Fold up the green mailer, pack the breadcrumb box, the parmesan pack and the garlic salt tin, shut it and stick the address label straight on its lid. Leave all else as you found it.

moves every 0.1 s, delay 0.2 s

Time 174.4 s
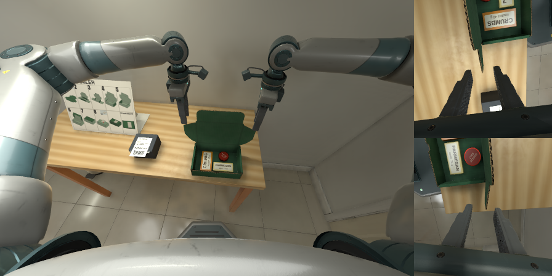C551 R548605351500600495533505594040e625531318 L474605360499600495492495400040e394541334 E500552

R499500499
hold
Re499498502 Le501499501
Re499495502 L499500499e500497501
Re499492503 Le500494501
Re499491503 Le500493501
R500500499e499490504 Le501491501
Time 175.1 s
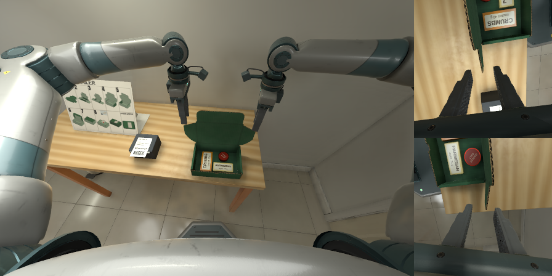C551 R548607351500600495533505594040e625532318 L474606360499600495492495400040e394541334 E500552

Re499489504 Le501490501
Re498488504 Le501489501
Re498488504 Le501490501
Re498488504 Le501490501
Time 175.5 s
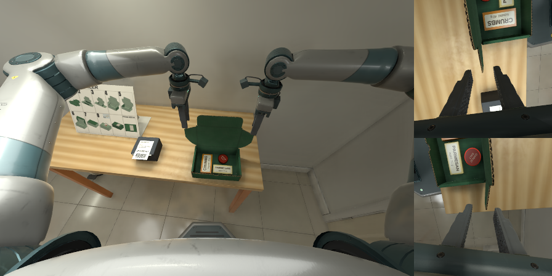C551 R548614351500600495533505594040e625536319 L474614360499600495493495400040e394545334 E500552

R499499499e498488504 Le501490501
Re498489503 Le501490500
R499499499e498491503 Le501491500
R499498499 L500498499
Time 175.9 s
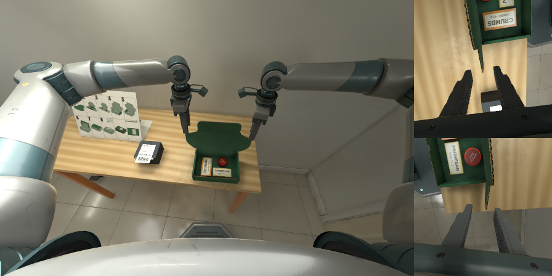C551 R548622351500600495533505594040e625540320 L474622360499600495492495400040e394551334 E500552

Re498493502 Le501494500
Re498495502 Le501496500
hold
hold
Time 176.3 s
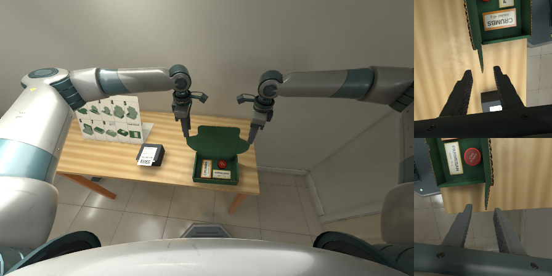C551 R548628351500600495533505594040e624543320 L474628360499600495492495400040e394554334 E500552

hold
hold
R501517501499497501494 L497518498499500500494
R503535503498495501500 L495537497
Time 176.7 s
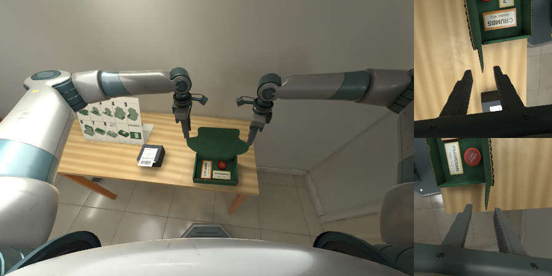C551 R548630351500600495533505594040e624545320 L474630360499600495492495400040e394555334 E500552

R503550501498495501494 L494552496498500500494
R502550500 L496552497
R500536498500498500494 L498537497500500499494
R500520497
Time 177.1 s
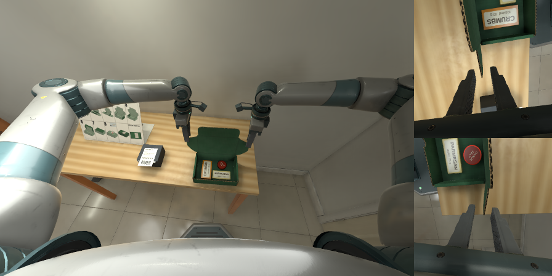C551 R549640352499600493529507595030e624550321 L472640360499600493493493401028e394560334 E500552

R499507497501500500494 L499507497501500500494
hold
R500499499500500500494 L500500498500500500494
L500499499
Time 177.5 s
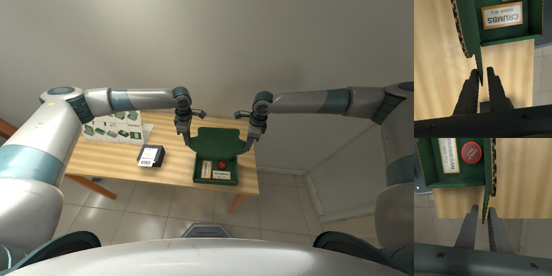C551 R549647351499600493529507596018e623555321 L472648359499600494492494400016e394566333 E500552

R500499500500500500496 L500499500500500500497
hold
R499499499500500500497 L500498499500500500497
R500499498
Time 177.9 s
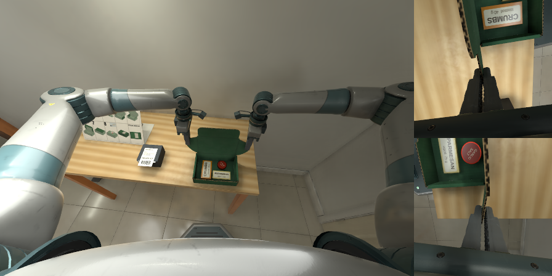C551 R549647351499600493528507596007e623555321 L472648359499600493492493401004e394566333 E500552

R500499498
hold
R500499498500500500497
L499499499500500500504
hold
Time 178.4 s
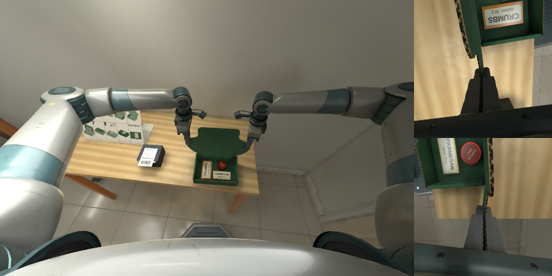C551 R549647351499600493528507596002e623555321 L472648359499600493492493401002e395566333 E500552

R499499499500500500504
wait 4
R499499496500508499500
R497498492500516499500e499499501
R496498490500523498500
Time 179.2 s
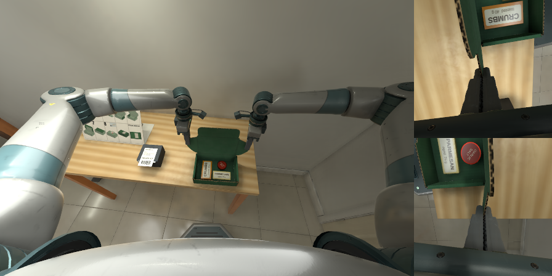C551 R549647351499600493529507596002e623555321 L472648359499600493492493401002e394566333 E500552

R495498489500525498500
R494498489500526498500
R493499489500527498500
R492499490500527498500
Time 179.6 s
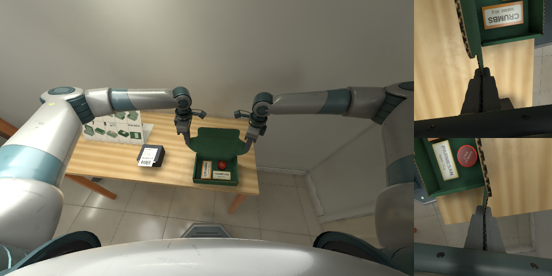C551 R548647349499600493549506587002e623555321 L472648359499600493492493401002e394566333 E500552

R492499491500527498500
R491498491499526498500e494501504
R491498492499526498500
R490498492499527498500
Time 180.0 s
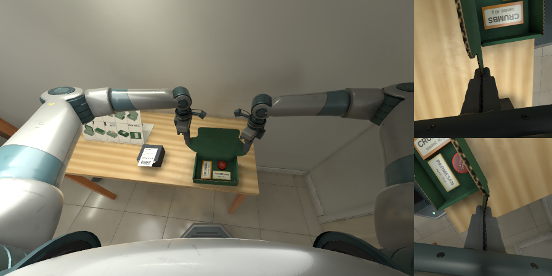C551 R546647346499600494572505569002e623556322 L472648359499600493492493401002e394566333 E500552

R490499493500527498500
R489499493500527498500
R489499494500526498500e492502506
R489499495500526498500
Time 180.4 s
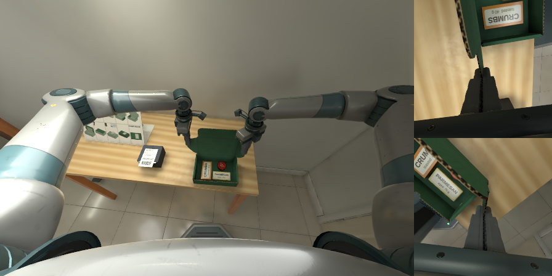C551 R543649344499600493587504550002e621558323 L472650359499600493493493401002e395567333 E500552

R489499495500526499500
R488499496500527499500
R488499497500527498500
R488499498500527498500
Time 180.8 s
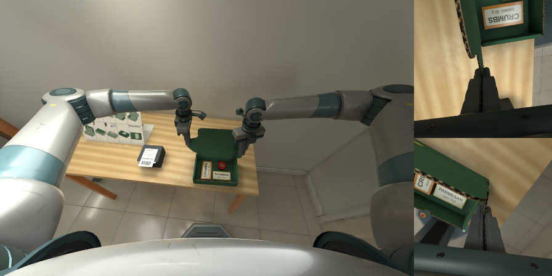C551 R540648343499600493597502524002e619558324 L472649359499600493493493401002e395567333 E500552

R488499499499527498500e489502508
R488499500499526499500
R488499501500526499500
R488499502500526499500
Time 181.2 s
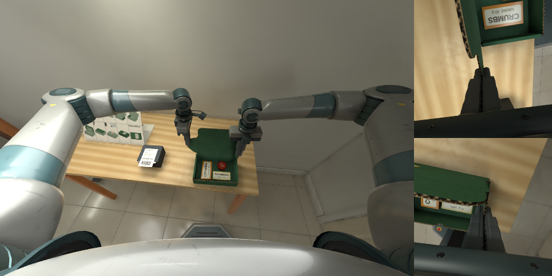C551 R536647342500600493600500491002e616559326 L472649359499600493493493401002e394567333 E500552

R488499502500527498500
R489499503500527498500
R489499504500527498500
R490499505500526498500
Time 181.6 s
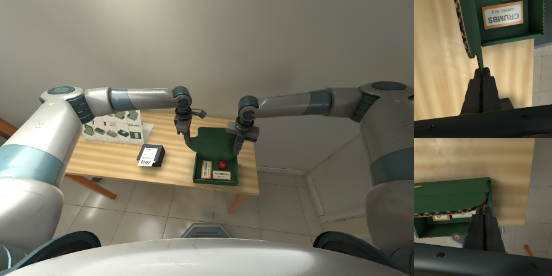C551 R533646343499600493593498464002e613559328 L472647359499600493493493401002e394566333 E500552

R490500505500526499500
R491500506500526499500e490501505
R491499507500527499500
R492499507500527498500
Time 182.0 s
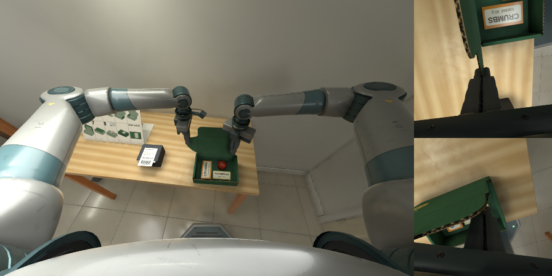C551 R530646345500600493580496439002e610560330 L472647359499600493493493401002e395566333 E500552

R493499508500527498500
R493499508500526498500
R494500508500525499500
R496499506501519499500
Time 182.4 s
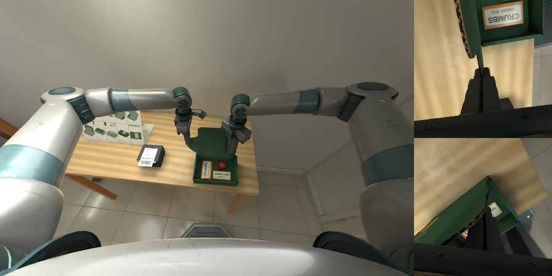C551 R527647347500600493559494420002e607561331 L472648359499600493493493401002e395566333 E500552

R497499504501512500504
R497499503501506500504
hold
R498499502501502501504
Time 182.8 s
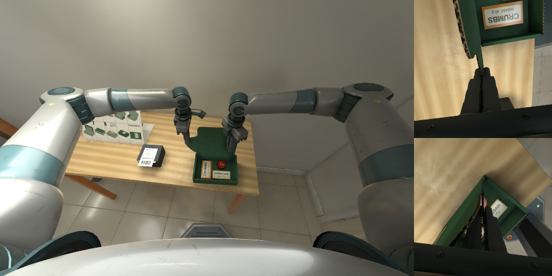C551 R526647349500600493544494411006e607562331 L472648359499600493493493400002e394566333 E500552

R498499501
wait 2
R497499501501502501490
hold
R497499501500503500500
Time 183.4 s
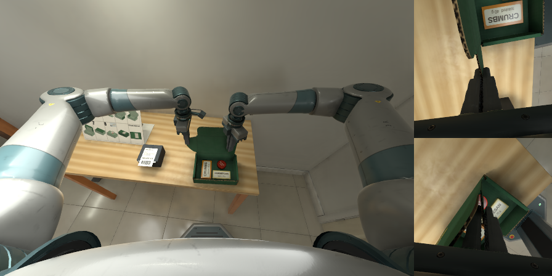C551 R526647349500600493542494410006e607562331 L472648359499600493493493400002e394566333 E500552

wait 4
R497499501501501501500
hold
hold
hold
R499499498501494501500
R501499495501486502500
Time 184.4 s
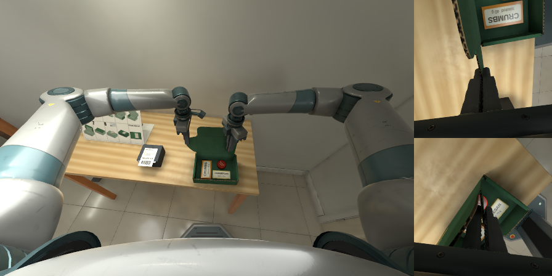C551 R526647349500600493541493409006e606562331 L472648360499600493494493400002e394566333 E500552

R503499492501479502500
R505498491500476502500
R506498490500475502500e506496498
R507498490500475502500 Le501498501
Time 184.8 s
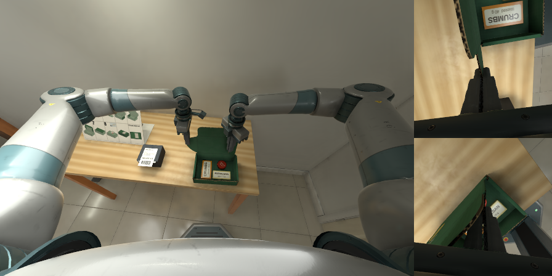C551 R527647347500600494557495418002e608562331 L472648359499600493493493400002e395566333 E500552

R508498491500475502500
R509498491500475502500
R509499492500475502500
R510499492500474502500
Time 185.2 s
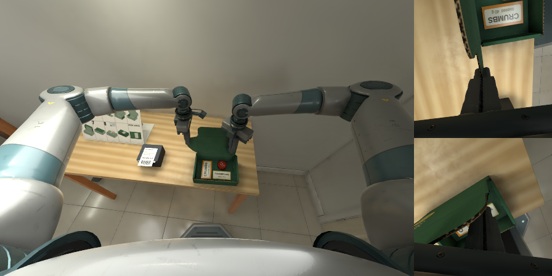C551 R529646345499600493575496434002e609560330 L472647359499600493492493401002e395565333 E500552

R510499493500474502500
R510499494500474502500
R511499495500475502500
R511499495500476502524
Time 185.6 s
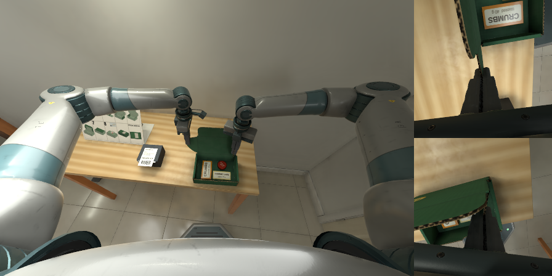C551 R532647343499600493591498458002e612559329 L472648359499600493493493401002e395565333 E500552

R508499496500482501500
hold
hold
R500499499
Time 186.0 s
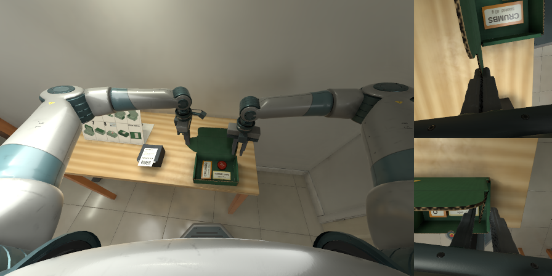C551 R535647342499600493598499480026e615559327 L472648359499600493493493401002e395565333 E500552

hold
hold
R500500483501497500500
R501501470502494501500
R505502467504488502500e512501492
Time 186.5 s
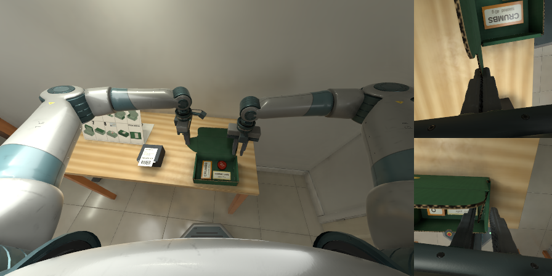C551 R535647342499600493599499483026e615559326 L472648359499600493492493401002e395565333 E500552

R509501475504483503500
R512501485505480504500
R514501489504478504500
R514502492504478504500
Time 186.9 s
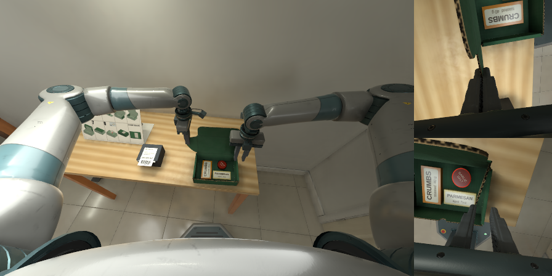C551 R537646334498600497600502495026e619558325 L472647359499600493493493401002e395565333 E500552

R514502492504477504540
R511504494504477504540
R507505496504477504540
R504506498504477504526
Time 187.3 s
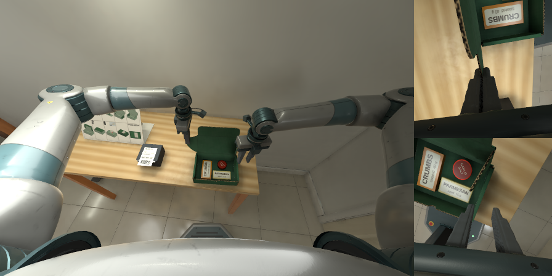C551 R541647331494600500598506519049e625558320 L472646359499600493492493401002e394565333 E500552

R502507499503476504500e508499493
R502507500503476503500
R502507500503476503500
R503507500504476503500
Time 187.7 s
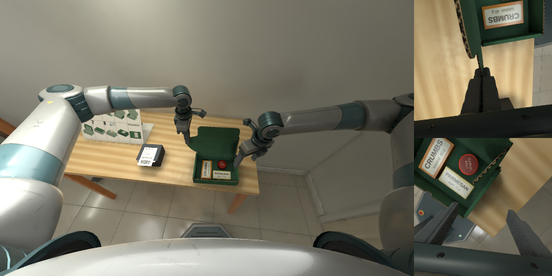C551 R543649331489599502590509543090e630558316 L472646359499600493492493401002e394564333 E500552

R503507500504477503500
R504507500504477504500
R503507500503477504500
R501508500504477504500
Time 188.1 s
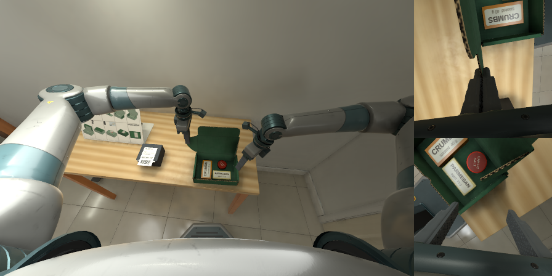C551 R544651331485599502575510565090e632558314 L472646359499600493492493401002e394564333 E500552

R498509500505477503500
R496510501506478503500
R495510501506478504500e500502499
R495511501506478504500
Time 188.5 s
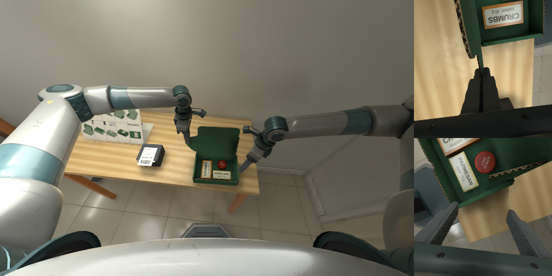C551 R544654332481598502557509582090e634559311 L472646359499600493492493401002e394564333 E500552

R495510501506478504500
R495510501506478504500
R495510501506478504500
R494510501506478504500
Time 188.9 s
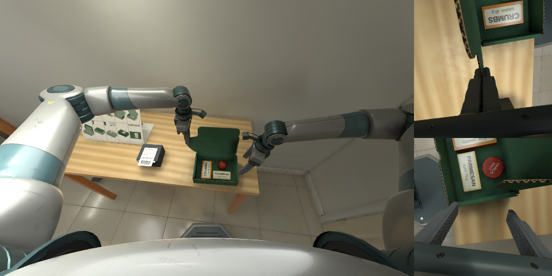C551 R542659333476597503532505594090e634561311 L472647359499600493492493401002e395565333 E500552

R494510501505479504500
R496507500504485503500
R497504500
hold
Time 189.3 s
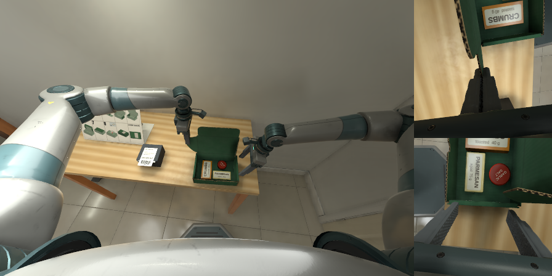C551 R541662333471596502512501599090e635562310 L472647359499600493492493401002e394565333 E500552

hold
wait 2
R498506499500499500500
R497513499500498500500
R498515499
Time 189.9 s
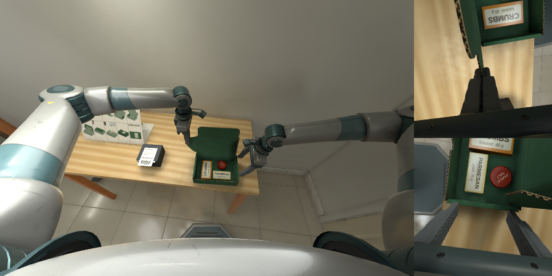C551 R541663333470595502508500600090e634563310 L472647359499600493492493401002e394565333 E500552

R499513500
R499509499
R499507499
R499506499
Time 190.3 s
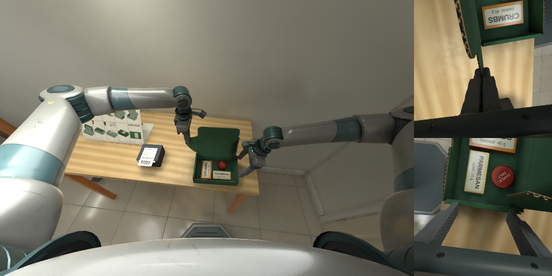C551 R540667334470595502506500600090e633565311 L472647359499600493492493401002e395565333 E500552

R499506499
hold
R500505499500500499500
L500499499
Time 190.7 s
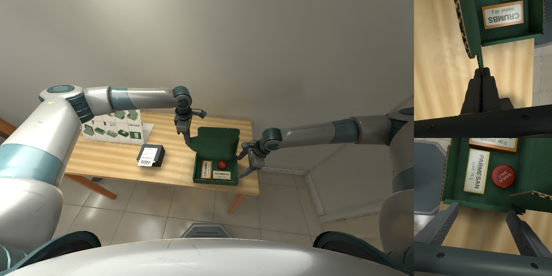C551 R540668334470595502506500600090e633566311 L472647359499600493493493400002e395565334 E500552

hold
hold
L499498496500495500490
R501506499 L498498493500489500500
R500507499 L498498490500482501500
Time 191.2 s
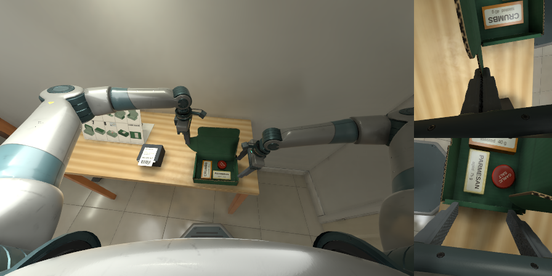C551 R540668334470595502506500600090e633566311 L472647359499600493493493400002e395565334 E500552

L499498488500477501500
L500498488499475501500
R501507499 L502498488499474501500
L503498489499473501500
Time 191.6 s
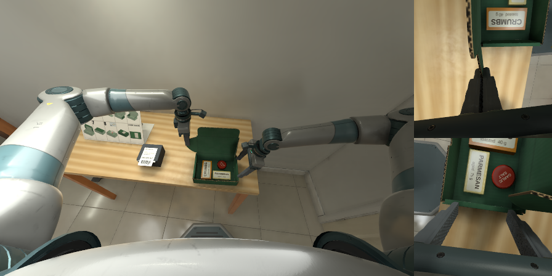C551 R540668334469595502505500600090e633566312 L472647357499600494511494401002e393566333 E500552

L504497489500473501500e501501500
L504498489500473501500
L505498489500473501500
L505498489500473501500
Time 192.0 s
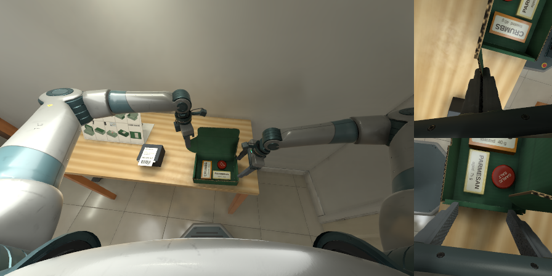C551 R540668334469595502505500600090e633566312 L473647354499600494539495408002e393567333 E500552

L506497490499472501500
L507497490499472501500
L507497491499472501500
L508497492500473501500
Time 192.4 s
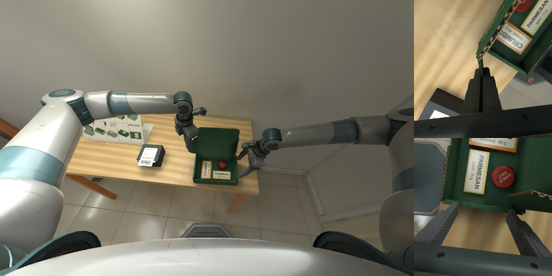C551 R540669334469595502505500600090e633566312 L475647350499600494563496423002e394568333 E500552

L508498493500473501500e506502502
L509498493500473501500
L509498494500473501500
L510498494500473501500
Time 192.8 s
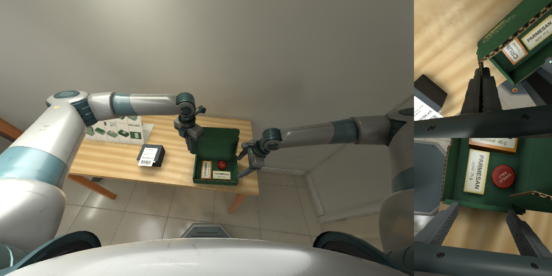C551 R540669334469595502505500600090e633566312 L478647348499600493585497447002e396569334 E500552

L510498495500473501500
L510498496501472501500
L511498497501472501500
L511498498501472501500
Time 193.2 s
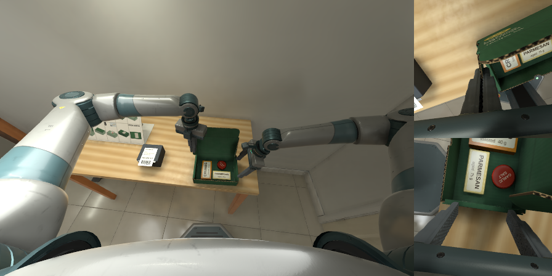C551 R540669334469595502505500600090e633566312 L481647346499600493595499469002e398570334 E500552

L511498499500473501500
L511499500500473500500
L510499501501473500500
L511499502501472501500e509503503
